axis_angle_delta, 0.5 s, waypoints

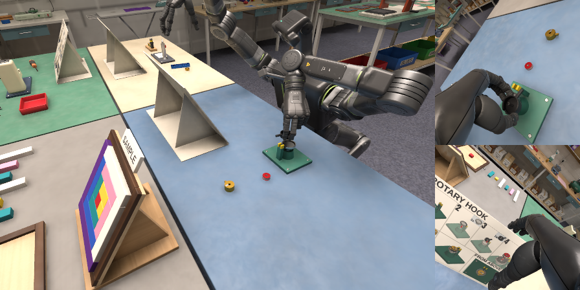R 578 -179 358, 0 0 -100, 100 0 0, 96, tips 15 -12 123, 21 106 124, 4 106 125, -13 107 122, -28 104 102. L 425 237 93, 0 0 -100, -58 -82 0, 29, tips 15 -24 124, 24 -69 125, 6 -68 125, -10 -43 56, -22 -41 51. Base. Camera 963 714 568, -40 -69 -60, -86 52 -3

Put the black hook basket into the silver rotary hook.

right position: 0.0 -0.1 0.0
left position: 0.2 2.2 0.1; rotation: 0.00 0.01 1.00 10.9; gripper: 1.4; thumb: 0.2 -2.0 -0.5; index: -0.1 1.1 -0.3; middle: 0.0 0.8 -0.3; ring: 0.0 0.0 0.0; little: 0.1 0.1 0.1
base: 0.0 0.0 0.0
